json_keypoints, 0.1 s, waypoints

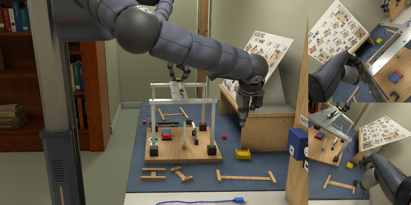R 529 -262 1034, 4 13 -99, 31 94 14, 44, tips 15 18 124, 24 76 125, 6 76 125, -10 40 66, -21 39 60. L 369 107 1077, 0 0 -100, -96 26 0, 17, tips 16 -30 124, 24 -62 125, 6 -61 126, -10 -42 56, -22 -41 51. Base. Camera 251 -1112 1362, 1 95 -30, 100 -2 -2
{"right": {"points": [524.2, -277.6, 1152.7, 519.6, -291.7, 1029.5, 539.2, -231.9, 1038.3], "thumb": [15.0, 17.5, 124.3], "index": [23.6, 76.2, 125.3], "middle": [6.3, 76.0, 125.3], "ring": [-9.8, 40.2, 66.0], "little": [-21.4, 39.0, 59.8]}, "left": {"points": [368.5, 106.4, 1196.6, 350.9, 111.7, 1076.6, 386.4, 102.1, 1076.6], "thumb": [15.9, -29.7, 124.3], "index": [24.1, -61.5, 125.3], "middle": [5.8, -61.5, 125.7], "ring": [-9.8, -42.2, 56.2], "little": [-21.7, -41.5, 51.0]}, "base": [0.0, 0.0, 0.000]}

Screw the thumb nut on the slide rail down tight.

{"right": {"points": [523.3, -276.5, 1153.2, 518.8, -291.1, 1030.0, 538.8, -231.0, 1038.7], "thumb": [14.7, 17.4, 124.3], "index": [23.6, 76.1, 125.3], "middle": [6.3, 76.2, 124.9], "ring": [-9.8, 40.2, 66.1], "little": [-21.2, 39.0, 59.9]}, "left": {"points": [368.8, 107.1, 1197.6, 360.0, 114.0, 1077.6, 377.2, 100.1, 1077.6], "thumb": [15.0, -41.6, 121.1], "index": [23.0, -55.6, 123.5], "middle": [5.8, -56.2, 123.8], "ring": [-9.9, -42.6, 55.7], "little": [-21.3, -41.3, 51.1]}, "base": [-0.4, 0.0, 0.000]}
